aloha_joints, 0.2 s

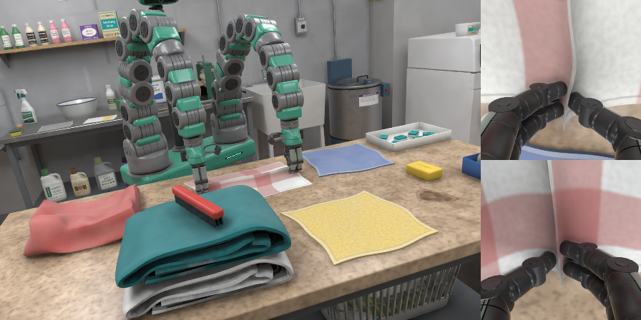R joints 3 3 -3 33 10 12 16, 437 -230 17, 1 -1 -100, 90 -44 2, 3, tips 0 -13 146, 12 7 147, -12 9 146. L joints -22 10 7 24 -14 18 -2, 578 58 16, 1 0 -100, -90 44 -1, 0, tips 0 14 144, 12 -2 145, -12 -3 145. Camera 1372 -803 474, -74 59 -33, 65 75 -12
[-0.386, 0.178, 0.117, 0.418, -0.249, 0.308, -0.038, 0.00, 0.000, 0.014, 0.144, 0.012, -0.002, 0.145, -0.012, -0.003, 0.145, 0.047, 0.061, -0.058, 0.581, 0.181, 0.209, 0.285, 0.03, 0.000, -0.013, 0.146, 0.012, 0.007, 0.147, -0.012, 0.009, 0.146]

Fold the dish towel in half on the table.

[-0.385, 0.179, 0.116, 0.419, -0.250, 0.307, -0.038, 0.00, 0.000, -0.006, 0.134, 0.012, 0.013, 0.137, -0.012, 0.012, 0.137, 0.046, 0.063, -0.058, 0.583, 0.181, 0.205, 0.285, 0.00, 0.000, 0.002, 0.140, 0.012, -0.001, 0.143, -0.012, -0.001, 0.142]
